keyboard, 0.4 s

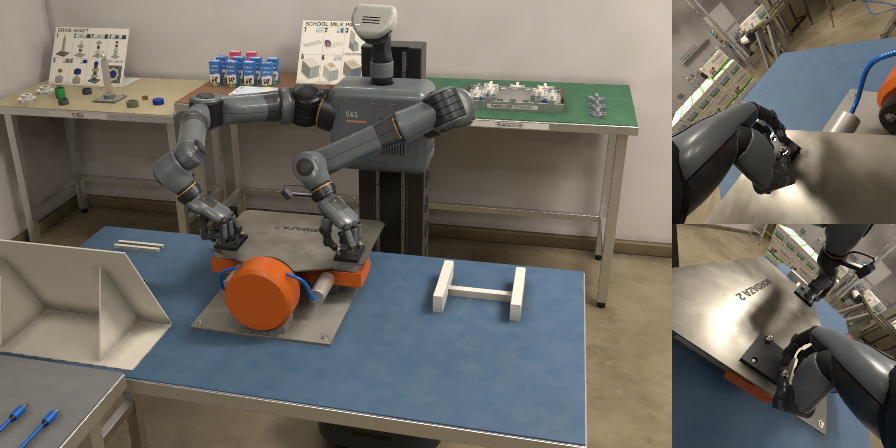R -316 867 1809, 0 100 1, 97 1 -25, 9, tips 17 28 108, 25 64 109, 6 44 75, -13 40 66. L -15 866 1734, -1 100 -1, -78 0 63, 8, tips 17 -29 108, 25 -64 109, 6 -44 75, -13 -40 67. Base. Camera 990, -1 41 91, 100 3 0

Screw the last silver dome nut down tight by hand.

R> d2 r1 w2 q27 x1 thumb 0 1 0 L> x1
